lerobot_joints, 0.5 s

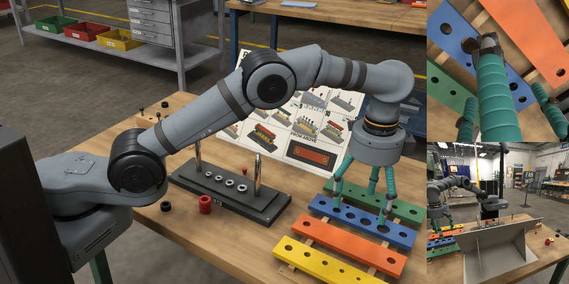R joints 66 -17 51 54 -26 89 17, 443 -503 86, 0 0 -100, -100 2 0, 99. Torso joints 759. Base. Camera -295 -628 686, 69 50 -53, 57 -82 -3
{"j1.pos": 65.8, "j2.pos": -17.4, "j3.pos": 51.2, "j4.pos": 54.2, "j5.pos": -26.0, "j6.pos": 88.5, "j7.pos": 16.8, "grip.pos": 77, "t1.pos": 759.0, "forward.pos": 0.0, "left.pos": 0.0, "turn_left.pos": 0.0}

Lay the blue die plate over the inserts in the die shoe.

{"j1.pos": 66.7, "j2.pos": -18.9, "j3.pos": 54.3, "j4.pos": 58.3, "j5.pos": -22.6, "j6.pos": 79.5, "j7.pos": 21.4, "grip.pos": 77, "t1.pos": 759.0, "forward.pos": 0.0, "left.pos": 0.1, "turn_left.pos": 0.0}
